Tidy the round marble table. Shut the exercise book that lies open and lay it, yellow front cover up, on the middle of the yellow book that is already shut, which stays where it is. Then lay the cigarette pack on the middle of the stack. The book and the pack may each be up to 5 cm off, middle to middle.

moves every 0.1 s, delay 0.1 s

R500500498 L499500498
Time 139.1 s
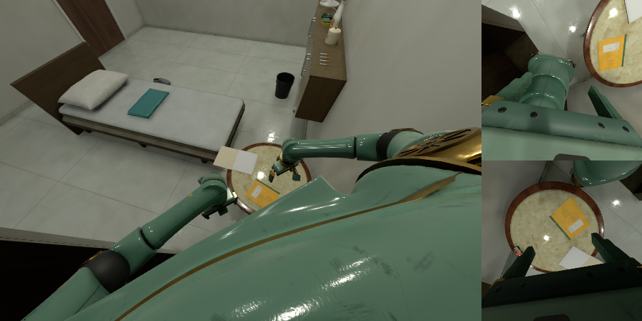C558 R548680339499600500412499453110e598580307 L480667295500600500588500547110e428603243

R500500498500493500500 L497500496
R499500499500482500500 L493499492
R499500499500469500500 L486498486
R499500498500458500500 L480496480
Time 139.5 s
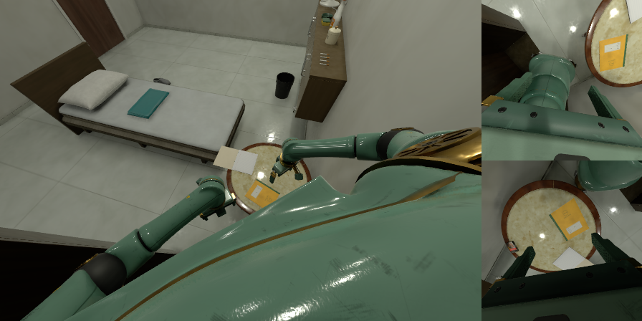C558 R548680339499600499427499432110e597580308 L477666292500600500588500547110e425604240

R500500498501453500500 L475496475
R500500498501451500500 L472495473
R500500499500451500500 L471495472
R499499499500451500500 L471495472
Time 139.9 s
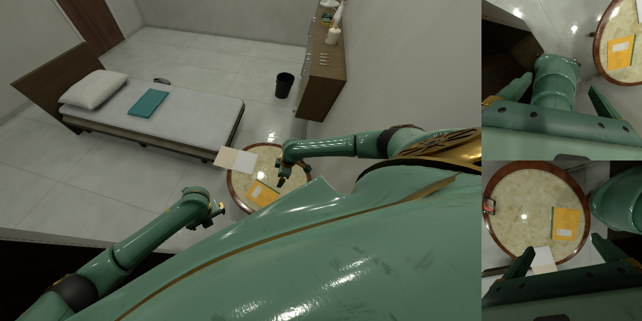C558 R548680339499600500491500400110e597579309 L466664282500600501588500547110e412603230

R500500499500451500500 L472496473
R500500498500451500500 L474496474
R499500498501451500500 L479497478
R499500498501451500500 L485498485
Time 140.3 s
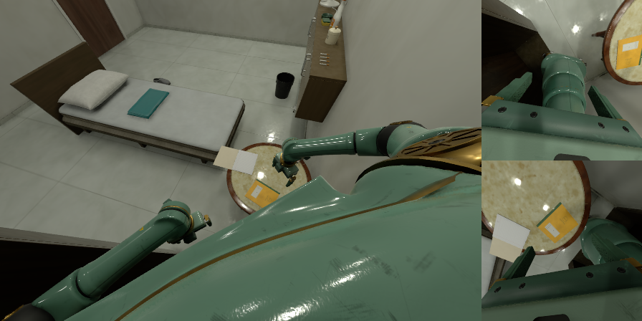C558 R548680339499600500560501420110e597577311 L455661272500600501588500547110e402601220

R500500499500455500500 L491500491
R500500499500462500500 L496501496
R498499500501474499500
R497498502502487497496
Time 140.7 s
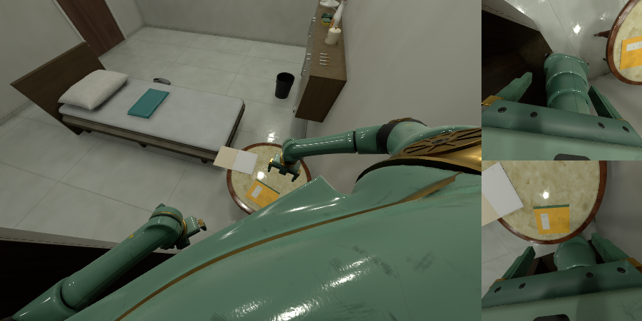C558 R548679339499600500593501464110e597577312 L453661270500600500588500547110e400600217

R494496505504492495500
R492494509506491493496
R490492512507490491500
R489490514508489490496
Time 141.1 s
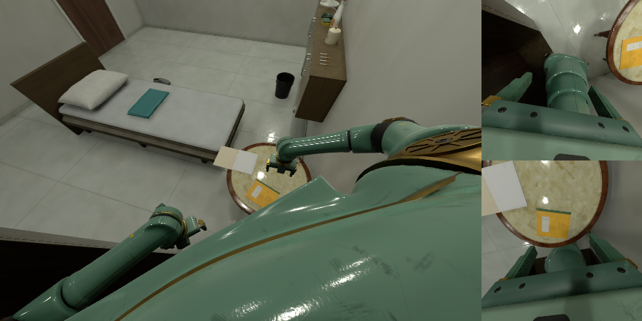C558 R545677343509599508597494477102e593578314 L453661270499600500588500547110e400600218

R488490515508488490500
R488490515508488490496
R488489515509488490500
R488489515509488489497
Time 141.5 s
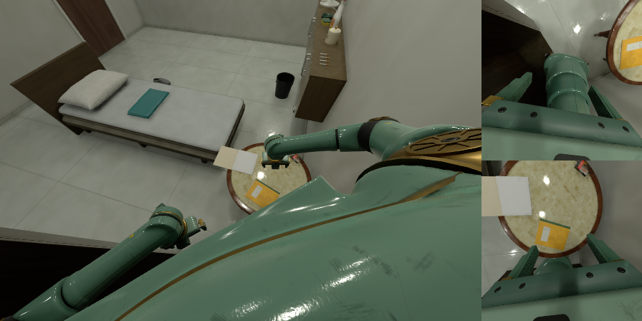C558 R540672351520595523598481493094e586580317 L453661270499600500588500547110e400600218

R487489515509488489500
R487489515508487490496
R488489514508487490500
R487489515509488490496
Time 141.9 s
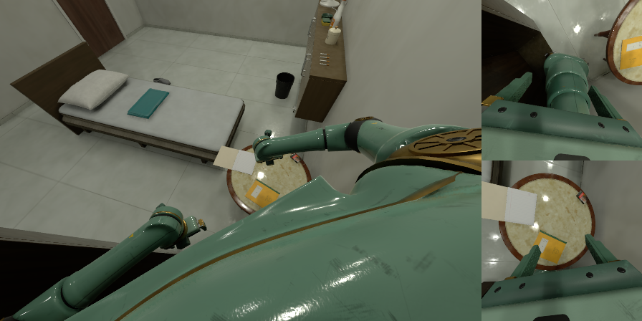C558 R535668358529588539594466509087e580582319 L453661270499600500588500547110e400600218

R483488514509488490500
R477486513509488489497
R469484513509489489500e470504507
R462482511509489489496
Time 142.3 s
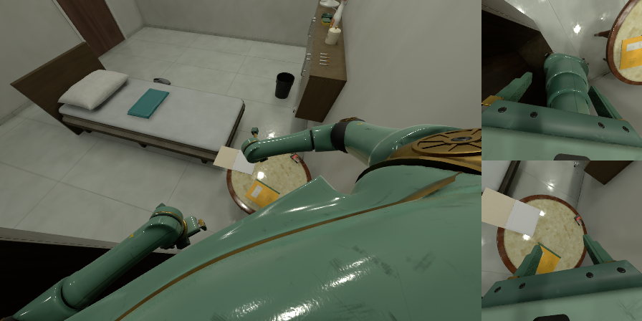C558 R526662364533577555584450519080e569585321 L453661270499600500588500547110e400600218

R457480511509490489500
R455480510510490489496
R455480510510489488500
R454479510510489488496
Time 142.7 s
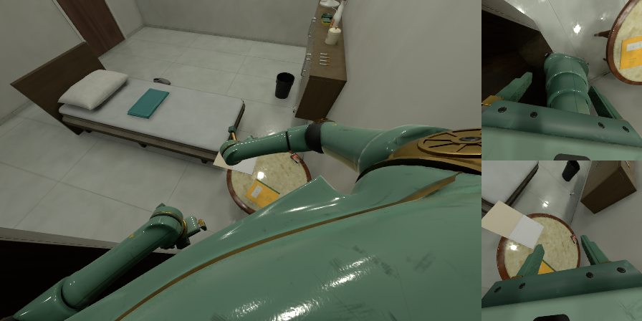C558 R507653370535562570571433523072e552587322 L453661270499600500588500547110e400600218

R454479510510490489500
R454479509509490489497
R455480509509490490500
R457481508509490490500
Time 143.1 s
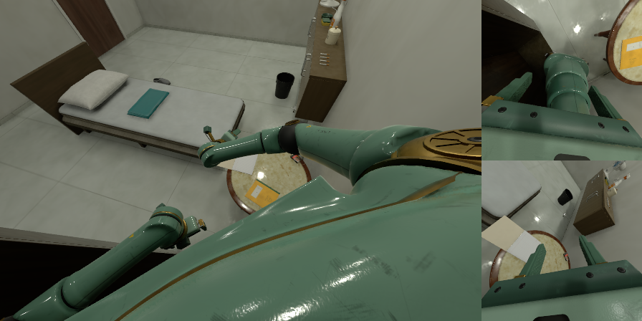C558 R487644375533546583555419522065e533586320 L453661270499600500588500547110e400600218

R465485506507491492500
R476490504505494495500
R488495502503497497500
R495498500501498499500
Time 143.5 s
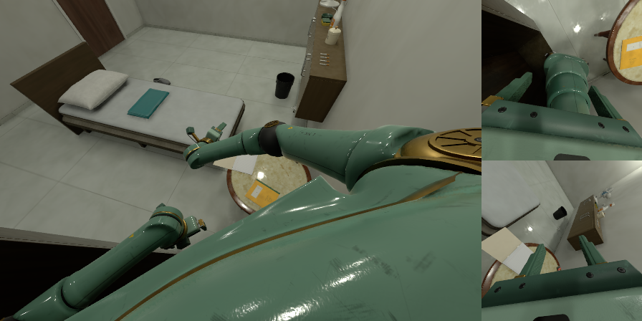C558 R477639377529536589545413520065e522584317 L453661270499600500588500547110e400600218

hold
hold
hold
R500500498
R500500497 L499502498
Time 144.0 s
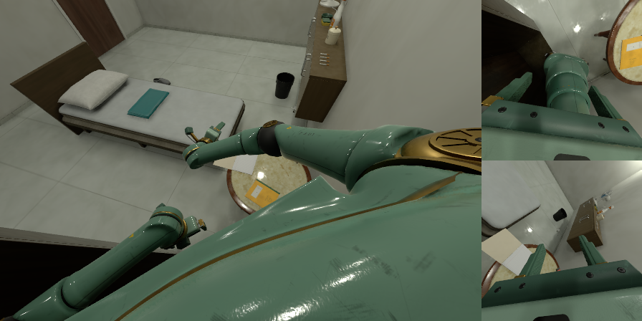C558 R476639377528536589545413521065e522584317 L453661270499600500588500547110e400600218

R500501497 L498502497
R500501497
hold
hold
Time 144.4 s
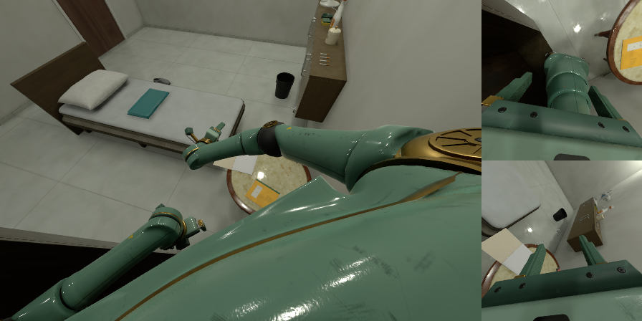C558 R476640377528536589545413521065e522584317 L453661269499600500588500547110e400600217

hold
R500499499 L500502499
Re503500506 L500506499e504508504
Re506505509 L500511498e506515502
R500500498e509510510 L500515498e507520500
Re509512510 L499517499e507522500
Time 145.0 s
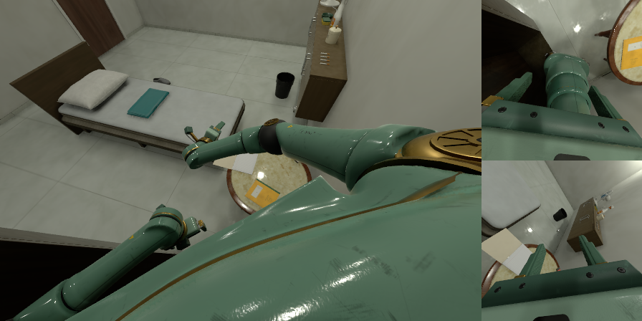C558 R476637376528536589545413521065e524584319 L453662269500600500588500547110e402602216

Re509513510 L499517499e507523500
R500500499e508512509 L499516499e507522500
Re505509507 L500513499e507518500
R500501499 L500508498e508514500
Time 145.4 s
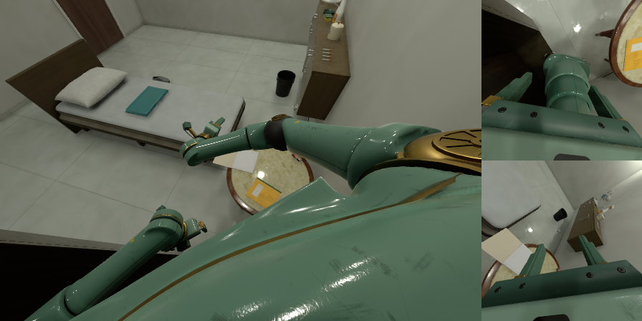C558 R477630375528536589545413521065e528582321 L453661268500600500588500547110e404603213

R499500498 Le508508500
hold
L499502499
hold
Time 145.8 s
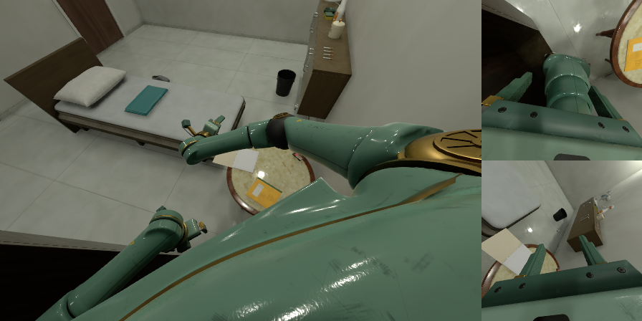C558 R477628375528536589545413520065e528581321 L454661268500600500588500547110e405604211

hold
R500501498
R500503498e503503501 L500503499
R500506498e503508501 L500506499e504508504
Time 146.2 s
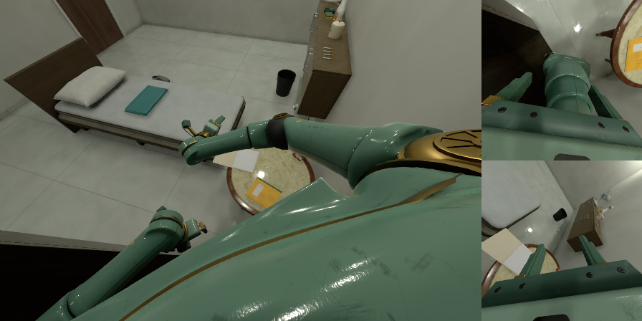C558 R477629375528536589545413521065e528582321 L454661268499600500588500547110e405604211

R500510499e504513501 L499510499e504512503
R500512499e504516501 L499513498e504516503
R500515498e504520501 L500516498e504519503
R499518498e504523502 L500519499e504522504
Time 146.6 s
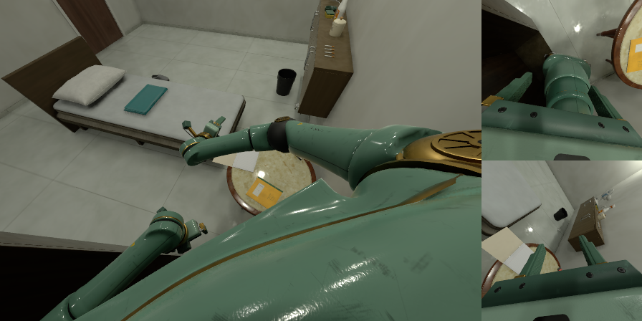C558 R478629374528536589545413521065e529584320 L454661266499600500588500547110e406605210

R500522499e503525502 L500522499e504524504
R500524499e503526501 L499525499e504525503
R500527498e502526501 L499528498e505525503
R499525498500500500500e502526502 L500526498e504525504
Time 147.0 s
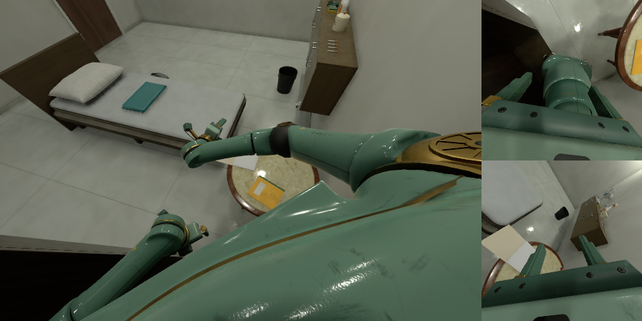C558 R479630372529536589545413521065e531587318 L455663264499600500588500547110e408605207

R499523498e503526502 L500524499e504525504
R500521499e504525503 L500522499500500499500e504524504
R500521499e504524504 L500521498e503524504
R500521499e503524504 L499522498500500500500e503524504
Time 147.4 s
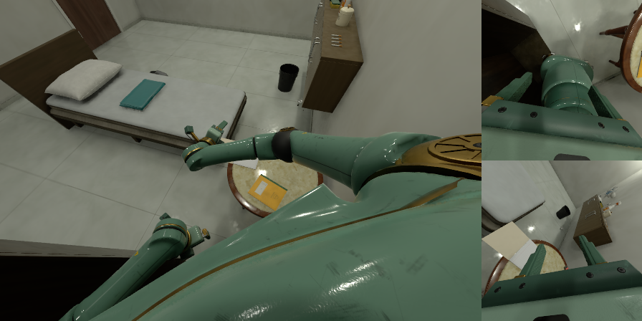C558 R480631370529536589545413521065e533589316 L457663262500600500588500547110e410606205

R500520498e504524504 L499521499e503524505
R500521499500500499500e503524504 L500521499e504524505
R500523498e503525503 L500522499e504524504
R499522498e503525503 L499522499e504524504
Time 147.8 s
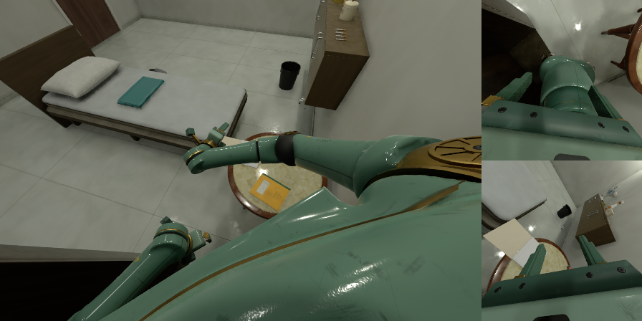C558 R482631367529536589544413521065e535591314 L458663259500600500588500547110e411607202

R499520499e503525504 L499521499e503524504
R499521499e503525504 L500522499e503524504
R500521498e504525504 L500522499e504524504
R500520499e504525504 L500522498e504524503
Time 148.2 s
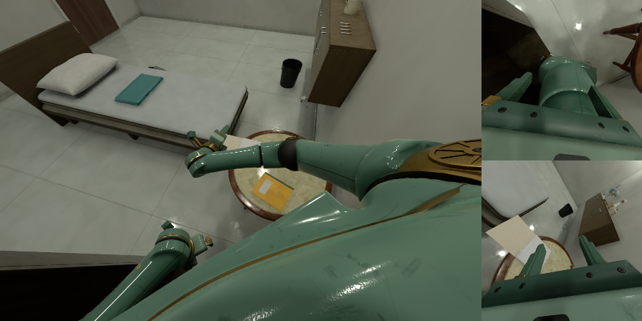C558 R484631364529536589544413521065e538593311 L460663256500600500588500547110e413607199

R500520499500500500500e504525504 L500521498e504524503
R500521499e503525504 L499521499e503524504
R500522498e503525504 L499523499e504524504
R500522498e503526503 L499523499e504524503
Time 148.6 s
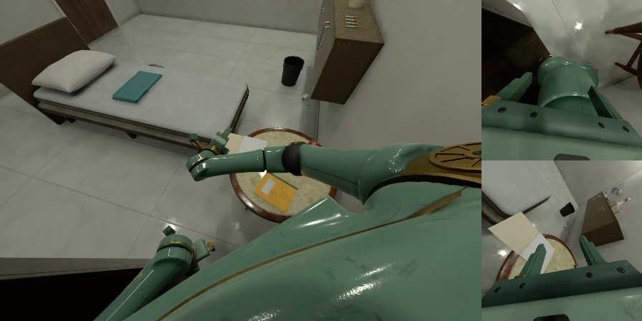C558 R486631360529537588545413522065e540595308 L462663252500600500588500547110e415608195

R499521499e503526503 L500521499e505524503
R499520499e503525504 L500520499e505524503
R500521499e503525504 L500523499e505524503
R500521499e503525503 L500522499e505524503
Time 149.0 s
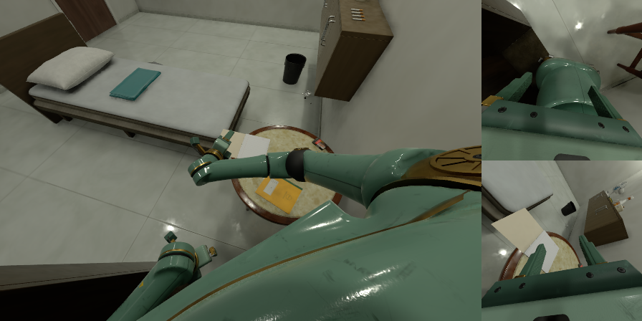C558 R488630356529537588545413522065e543598305 L464662248500600500588500547110e418608191

R500520499e503525503 L500521499e505524502
R499521498e502525503 L500521499500500500500e505524502
R500520499e502525503 L500521498e505524502
R499520499e503526503 L499522499e505523501
